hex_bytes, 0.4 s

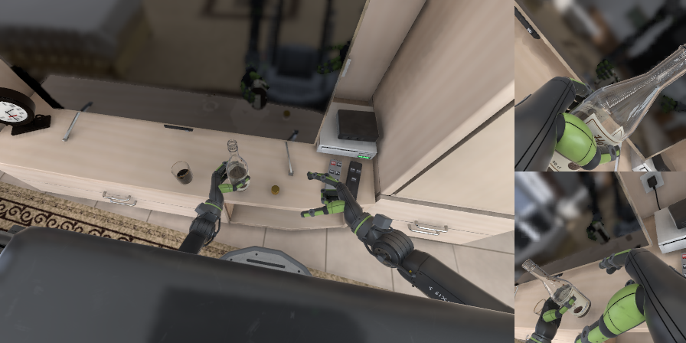R 138 582 245, -91 34 24, 26 1 97, 96, tips 15 -11 123, 24 104 125, 6 104 126, -10 40 66, -21 39 60. L -55 686 375, 85 1 53, 53 2 -85, 56, tips 17 -11 124, 20 -83 125, 3 -82 126, -13 -83 122, -28 -89 109. Camera 810, 0 88 48, 100 0 0

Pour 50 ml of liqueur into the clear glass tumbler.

80080080080080080000080080080080080080080080080080080080080080080076780380D80080080092A800800800800800800800800800800800800800800800
